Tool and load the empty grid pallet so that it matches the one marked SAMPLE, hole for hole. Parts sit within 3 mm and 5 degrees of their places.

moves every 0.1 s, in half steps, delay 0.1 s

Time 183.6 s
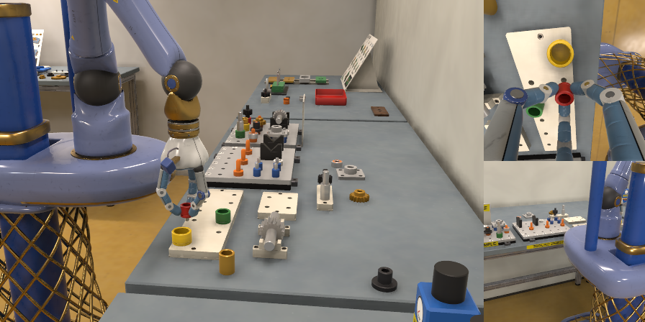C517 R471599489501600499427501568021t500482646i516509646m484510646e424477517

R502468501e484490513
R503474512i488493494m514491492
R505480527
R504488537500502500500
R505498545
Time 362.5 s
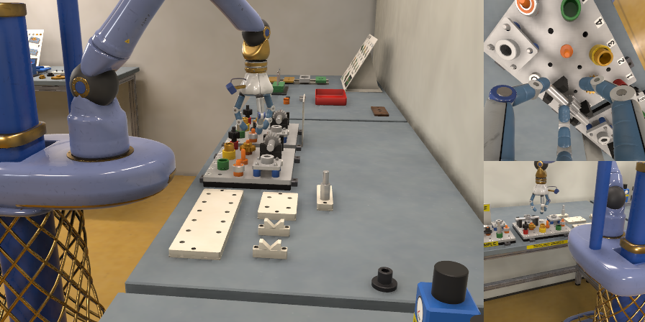C517 R508585595501600499479501598047t500469646i527516646m473515646e462480543

B502449500
B502444500
B501441499
B501441499
B502443500
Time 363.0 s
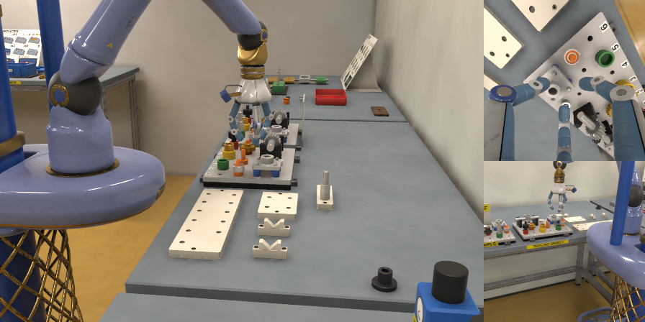C517 R505585567501600499479501598047t500469646i527516646m473515646e458480515

B502446500
B501451499
B501457499
B501466500
B501476500
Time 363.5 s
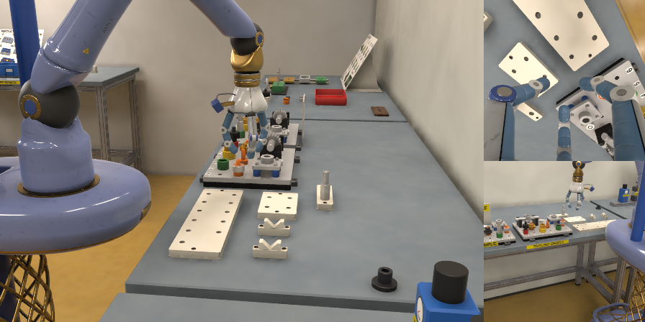C517 R501585539501600499480501598047t500469646i527516646m473515646e455480487

R500500503 B501486500
hold
hold
hold
hold
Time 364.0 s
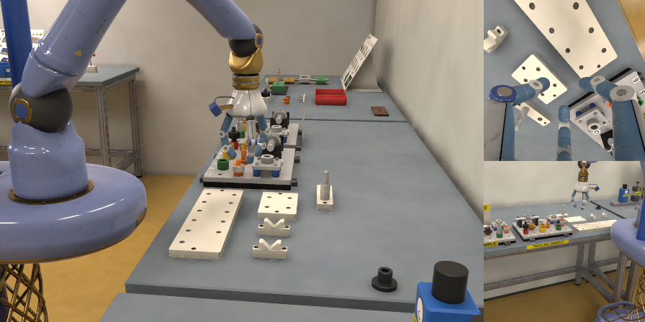C517 R501585532501600499479501598047t500469646i527516646m473515646e455480480

R505500491t500501500i499499500m501500500
R509500482t500504500i496498500m504498500
R514500476500498500500t500504500
R517500472t500501500i499499500m501499500
R518502468t500504499i494496498m505497498
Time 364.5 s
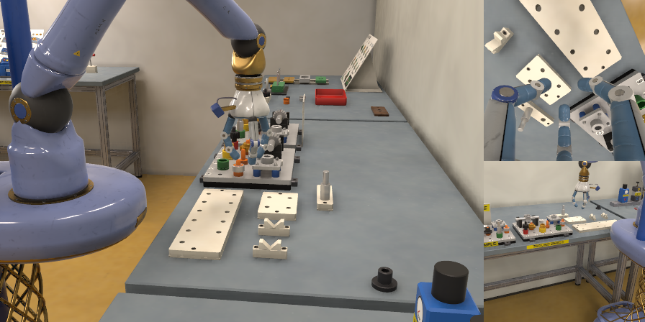C517 R503585529501600499479501598041t500472646i525514646m475514646e455480479

R518502461500498500500t500501500i499499500m501499500
R518502455t500505499i493496498m506496498
R519502454500498500500t500511496i487493494m513493495
R523502452t500501500i498499500m501499500
R524502450500498500500t500496501i505503502m495503502
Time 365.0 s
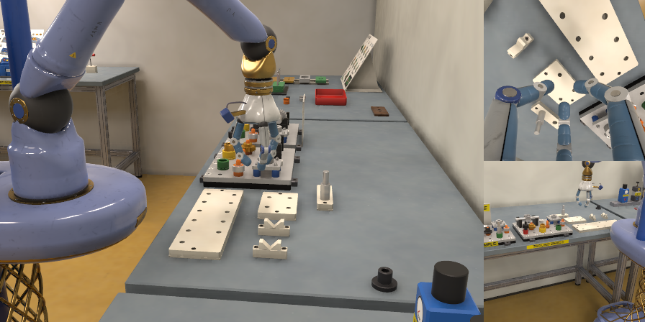C517 R508585518501600500477500597027t500477645i518510644m482510644e454481473

R527500450500496500500t500493503i509505504
R530502450m495503502
R531504445498498499500
R530504440498496499500
R531504438
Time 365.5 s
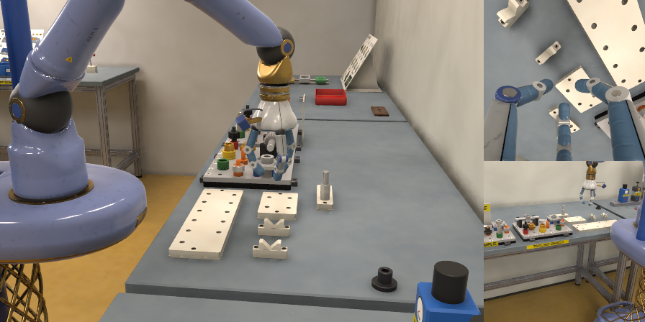C517 R516586504501600500475500597036t500474647i523513646m477513646e455484467

R532506436500498500500
R534506438500496500500
R535504436
R537504437498496499500
R538506439e515530471
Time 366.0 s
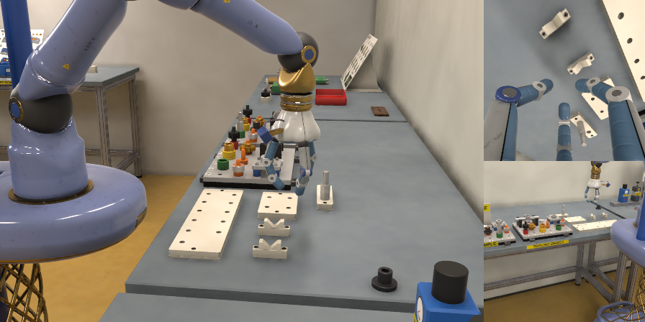C517 R525587487500600500472500596037t500474647i523513646m477513646e458489459

R540506440498498499500
R542508441498496499500
R542506444
R543504445500498500500
R543506445501496498500
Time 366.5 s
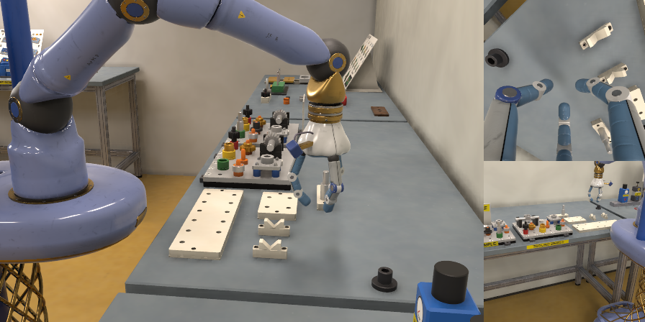C517 R536589471500600500468501595037t500474647i523513646m477513646e463498453

R541510448500496497500
R540510450
R538508451498498499500
R536508452498496499500
R533508455
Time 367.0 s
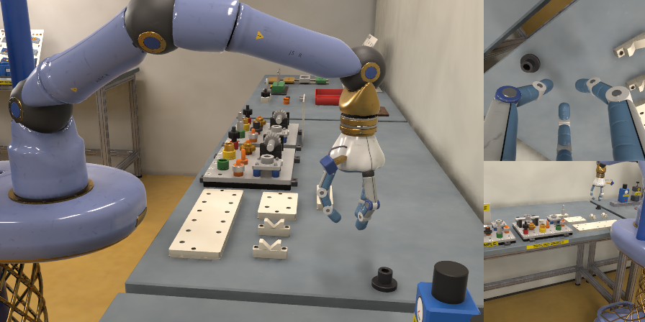C517 R547591456501600500466500594037t500474647i523513646m477513646e469509451

R532508456498498499500
R529508460498498499500
R527512466
R525516471498498499500
R516524482
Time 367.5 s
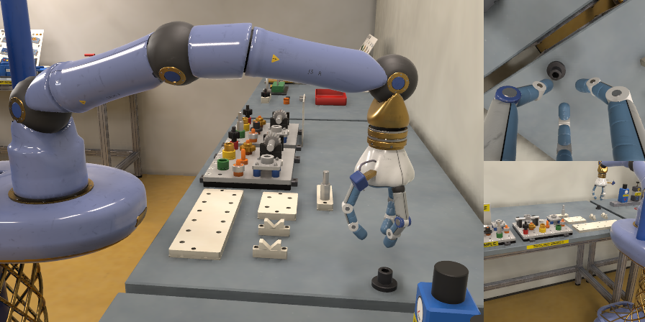C517 R556594445501600500464500593037t500474647i523513646m477513646e476522453

R507528491
R504526495498498499500
R503520500
R502510501
hold
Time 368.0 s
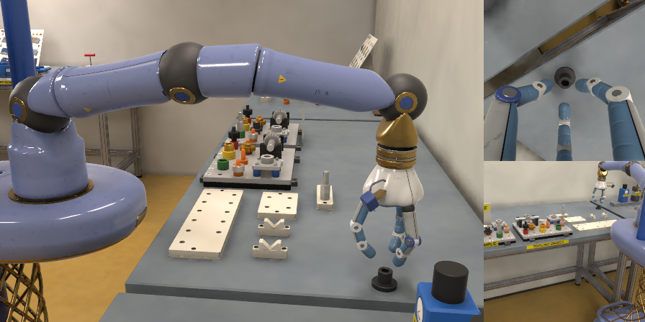C517 R558600442501600499462501593037t500474647i523513646m477513646e479528455

hold
R500500500
R500504500
R500508500
R498510499
R498510499
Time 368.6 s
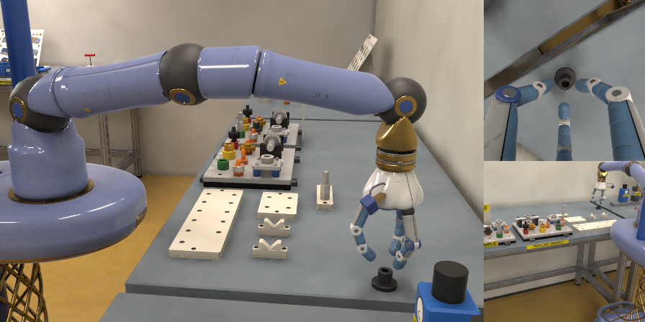C517 R558602442501600499462501593037t500474647i523513646m477513646e479529454

R499510502
R499510502
R500512500
R500512500
R500510500
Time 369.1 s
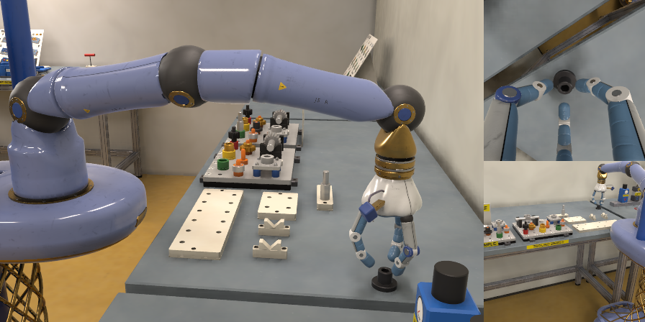C517 R558605442501600499462501593037t500474647i523513646m477513646e479530454

R500510500
R500512500
R500512500
R500510500
R500510500
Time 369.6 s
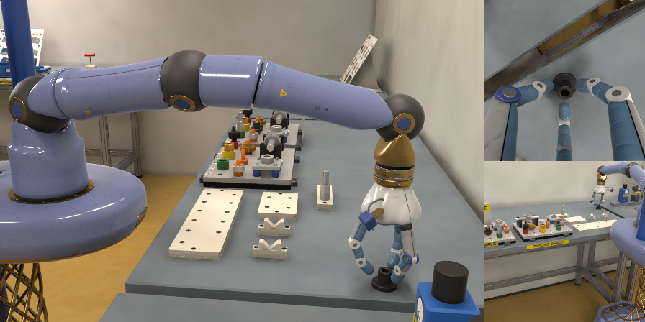C517 R558608442501600499462501593037t500474647i523513646m477513646e480531454

R499510502
R499508502
hold
hold
hold
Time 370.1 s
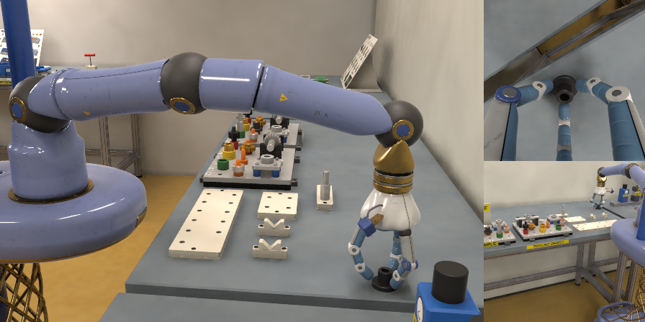C517 R558610442501600499462501593037t500474647i523513646m477513646e480532454

Rt500505500i496498500m504498500
hold
Rt500505500i496498500m504498500
Rt500505500i496498500m504498500
Rt500505500i496498500m504498500
Rt500505500i496497500m504498500
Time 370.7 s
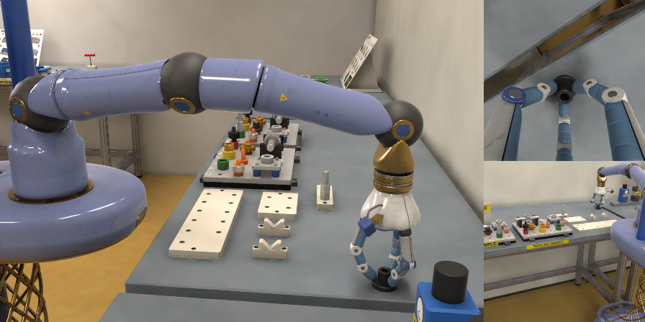C517 R558610442501600499462501593025t500480647i518511647m482510646e480532454

Rt500501500i496497500m504498500
Rt500502500i499499500m501500500
Rt500508497i492495496m508495496
Rt500515493i484491491m516491491
Rt500519490i478488486m521488487
Rm520488487
Rt500517491
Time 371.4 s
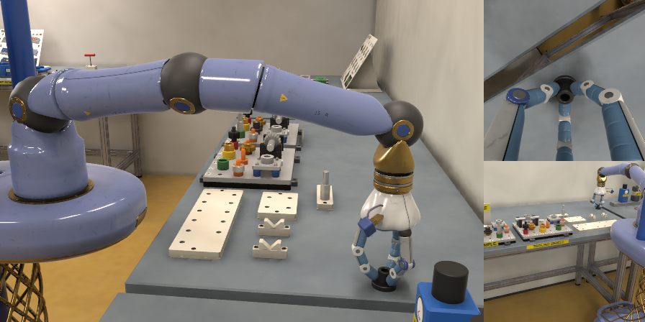C517 R558610442501600499462501593018t500484646i515509646m485509646e480532454

Ri480487487
hold
hold
R500492500
R500484500
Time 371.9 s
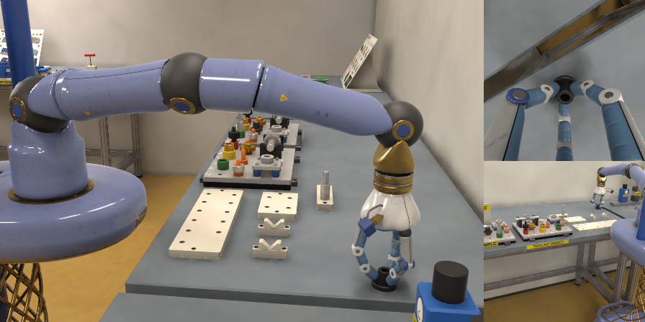C517 R558610442501600499462501593018t500484646i515509646m485509646e480532454

R500478500
R500474500
R500470500
R500466500
R500464500
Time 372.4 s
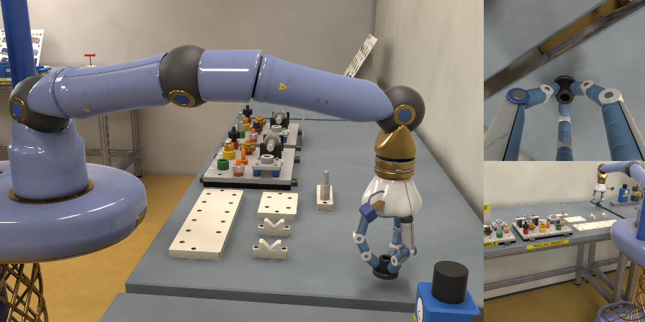C517 R558604442501600499462501593018t500484646i515509646m485509646e479529454

R500464500502500501500
R500462500
R501460498
R499460502
R497462508
